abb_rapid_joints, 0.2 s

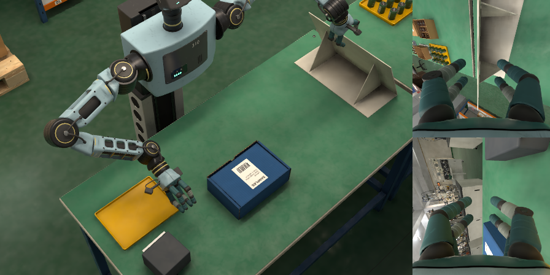R joints 69 84 -118 136 -30 -56 -70, 451 -287 936, 92 0 -40, -40 0 -92, 30, tips 19 -23 131, 19 23 131, -19 23 131, -19 -23 131. L joints 23 114 -25 109 -99 89 -80, 358 587 1107, -1 50 -87, 0 -87 -50, 52, tips 18 34 131, 19 -34 131, -19 -34 131, -19 34 131. Torso joints 733. Base. Camera 1193 -817 2500, -46 39 -80, 65 76 -1
T_ROB_R: MoveAbsJ [69.4,84.5,-117.8,136.3,-30.1,-56.2,-69.6], vmax, fine, tool0;
T_ROB_R: g_MoveTo 30.4;
T_ROB_R: Set_thumb [18.6,-23.4,130.9];
T_ROB_R: Set_index [18.6,23.2,131.5];
T_ROB_R: Set_middle [-18.6,23.0,131.2];
T_ROB_R: Set_ring [-18.6,-23.2,131.2];
T_ROB_L: MoveAbsJ [23.5,113.7,-24.8,108.8,-98.7,88.8,-79.7], vmax, fine, tool0;
T_ROB_L: g_MoveTo 52.2;
T_ROB_L: Set_thumb [18.5,34.5,130.9];
T_ROB_L: Set_index [18.6,-33.9,131.3];
T_ROB_L: Set_middle [-18.6,-33.8,131.3];
T_ROB_L: Set_ring [-18.6,33.8,131.3];
Set_torso [733.1];
Set_base [0.0,0.0,0.0];

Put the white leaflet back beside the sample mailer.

T_ROB_R: g_MoveTo 30.3;
T_ROB_R: Set_thumb [18.6,-22.9,131.7];
T_ROB_R: Set_index [18.6,23.3,131.4];
T_ROB_R: Set_middle [-18.6,23.1,131.2];
T_ROB_R: Set_ring [-18.6,-23.3,131.2];
T_ROB_L: MoveAbsJ [23.5,113.3,-29.2,106.5,-100.6,84.5,-81.1], vmax, fine, tool0;
T_ROB_L: g_MoveTo 52.5;
T_ROB_L: Set_index [18.6,-34.2,131.0];
T_ROB_L: Set_middle [-18.6,-34.1,131.0];
T_ROB_L: Set_ring [-18.6,34.0,131.0];
Set_base [0.2,0.0,0.0];
